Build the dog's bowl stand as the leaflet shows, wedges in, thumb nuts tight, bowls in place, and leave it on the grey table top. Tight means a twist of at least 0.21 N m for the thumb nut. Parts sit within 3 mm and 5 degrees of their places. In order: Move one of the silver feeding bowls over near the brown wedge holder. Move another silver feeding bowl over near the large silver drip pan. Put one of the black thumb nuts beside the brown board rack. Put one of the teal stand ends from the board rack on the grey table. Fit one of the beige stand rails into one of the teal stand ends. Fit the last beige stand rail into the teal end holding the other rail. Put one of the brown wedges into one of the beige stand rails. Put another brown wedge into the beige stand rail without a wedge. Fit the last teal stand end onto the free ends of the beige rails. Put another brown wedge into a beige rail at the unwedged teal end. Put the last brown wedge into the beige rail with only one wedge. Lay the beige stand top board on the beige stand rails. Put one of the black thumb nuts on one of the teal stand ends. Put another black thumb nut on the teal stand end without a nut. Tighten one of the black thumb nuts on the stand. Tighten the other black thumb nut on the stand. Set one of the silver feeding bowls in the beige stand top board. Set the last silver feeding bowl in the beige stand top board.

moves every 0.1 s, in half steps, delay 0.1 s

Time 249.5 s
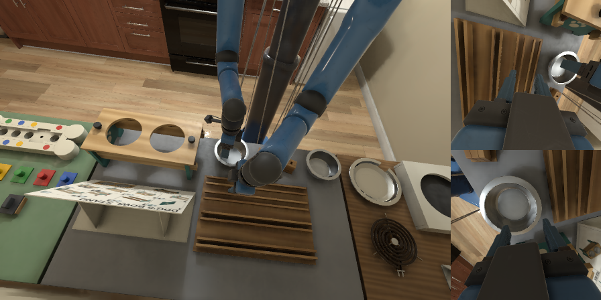C559 R519684364499600498478498403068e513634443 L520663317478595521509481598040e579619369

R533542533
R517522518501500498500
hold
hold
hold
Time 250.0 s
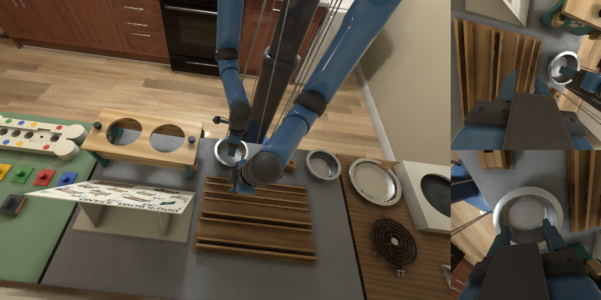C559 R525692370500600500476500403068e513635449 L520663317478595521509481598040e579619369

hold
R494516498
R488534496
R491548495
R496554495
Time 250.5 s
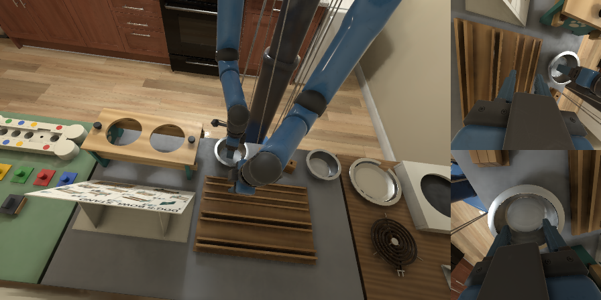C559 R523697369500600500476500403068e513635449 L520663317478595521509481598040e579619369

R500548497
R501536498500500500526
R501518498
hold
hold
